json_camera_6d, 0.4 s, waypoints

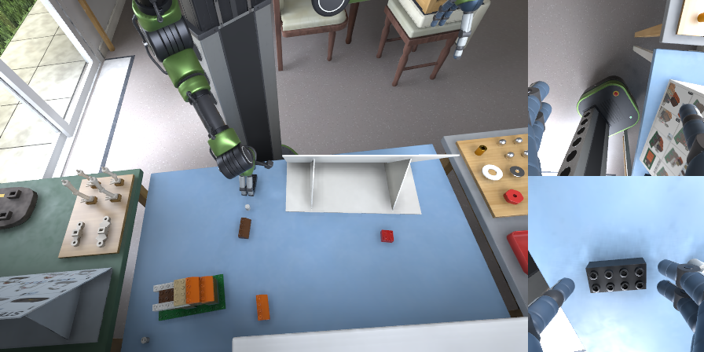R -44 12 963, 10 50 86, -13 86 -49, 84, tips 0 -52 146, 12 50 147, -12 50 147. L 515 -390 792, 10 51 86, 4 86 -51, 126, tips 0 75 145, 12 -74 147, -12 -74 147. Base. Camera 863, -10 -50 -86
{"right": {"position": [-0.044, 0.012, 0.963], "rotation": [0.987, 0.061, -0.148, -0.126, 0.865, -0.486], "gripper": 0.084, "thumb": [0.000, -0.052, 0.146], "index": [0.012, 0.050, 0.147], "middle": [-0.012, 0.050, 0.147]}, "left": {"position": [0.515, -0.390, 0.792], "rotation": [0.994, -0.082, -0.067, 0.036, 0.859, -0.510], "gripper": 0.126, "thumb": [0.000, 0.075, 0.145], "index": [0.012, -0.074, 0.147], "middle": [-0.012, -0.074, 0.147]}, "base": [0.000, 0.000, 0.000]}

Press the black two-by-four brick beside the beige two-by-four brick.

{"right": {"position": [-0.043, 0.020, 0.975], "rotation": [0.987, 0.061, -0.149, -0.126, 0.865, -0.486], "gripper": 0.085, "thumb": [0.000, -0.052, 0.145], "index": [0.012, 0.050, 0.146], "middle": [-0.012, 0.050, 0.147]}, "left": {"position": [0.515, -0.390, 0.792], "rotation": [0.994, -0.082, -0.068, 0.036, 0.859, -0.511], "gripper": 0.126, "thumb": [0.000, 0.075, 0.145], "index": [0.012, -0.074, 0.147], "middle": [-0.012, -0.074, 0.147]}, "base": [0.000, 0.000, 0.000]}
